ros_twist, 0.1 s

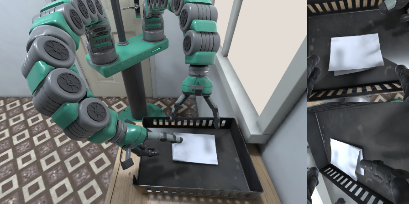R 762 -423 888, 33 56 -76, -56 -53 -63, 79, tips 0 -75 145, 12 11 144, -12 32 147. L 783 -276 914, 28 -35 -90, -83 -56 -4, 126, tips 0 72 146, 12 -71 147, -12 -70 147. Camera 963 -591 1326, -57 46 -68, 68 73 -7

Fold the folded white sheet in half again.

right_twist: {linear: {x: 0.003, y: 0.005, z: -0.005}, angular: {x: 0.00, y: 0.00, z: 0.00}}
right_gripper: {position: 0.073}
right_thumb: {thumb_x: 0.000, thumb_y: 0.000, thumb_z: 0.000}
right_index: {index_x: 0.000, index_y: -0.045, index_z: -0.029}
right_middle: {middle_x: 0.000, middle_y: 0.000, middle_z: 0.000}
left_twist: {linear: {x: 0.000, y: 0.001, z: -0.005}, angular: {x: 0.05, y: -0.03, z: 0.01}}
left_gripper: {position: 0.126}
left_thumb: {thumb_x: 0.000, thumb_y: 0.000, thumb_z: 0.000}
left_index: {index_x: 0.000, index_y: 0.000, index_z: 0.000}
left_middle: {middle_x: 0.000, middle_y: 0.000, middle_z: 0.000}
